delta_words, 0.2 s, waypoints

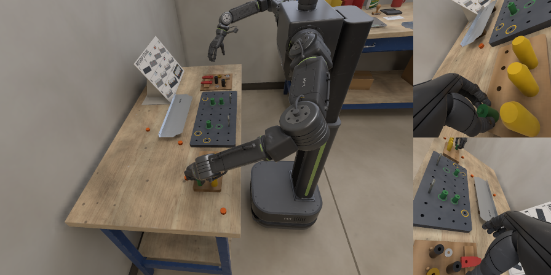R 9 557 1293, 0 100 0, -66 0 -75, 81, tips 13 -10 103, 18 89 104, 3 90 105, -11 90 102, -24 88 86. L -105 698 516, 0 100 0, 62 0 -78, 16, tips 13 -24 105, 20 -51 106, 5 -54 105, -9 -33 55, -18 -33 49. Base. Camera 1593, -8 68 73, 99 11 0

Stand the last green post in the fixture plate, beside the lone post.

R right 0 tipaway 0t500500500i500500500 L right 2 up 46 away 8 close 15t501488496i499507498m500505498r500500497l501499497 B500499500
